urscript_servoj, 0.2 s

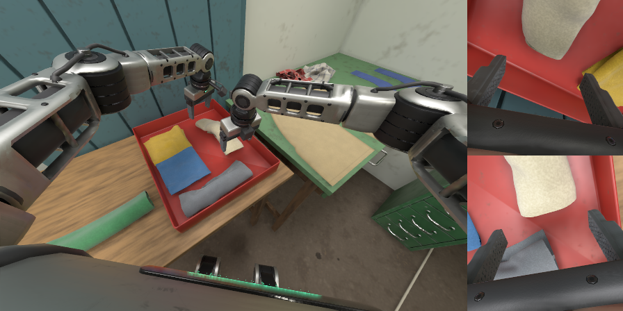R joints 82 8 -94 81 75 -74 36, 479 51 884, 16 13 -98, 63 -78 0, 92. L joints 86 15 -102 40 83 -79 -90, 631 223 889, 11 22 -97, -89 46 0, 84. Torso joints 412. Base. Head 8 52. Camera 115 10 1278, 61 9 -79, 14 -99 0
servoj([1.4242, 0.1419, -1.6357, 1.4123, 1.3137, -1.2928, 0.6289]) # right
rq_move(42) # right
servoj([1.5069, 0.2558, -1.7769, 0.6968, 1.4504, -1.3784, -1.5645]) # left
rq_move(60) # left
set_torso([0.412])
set_base([0.000, 0.000, 0.0000])
set_head([0.1388, 0.9085])

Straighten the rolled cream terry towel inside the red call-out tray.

servoj([1.4242, 0.1425, -1.6356, 1.4129, 1.3141, -1.2927, 0.6272]) # right
set_base([0.000, 0.000, -0.0004])
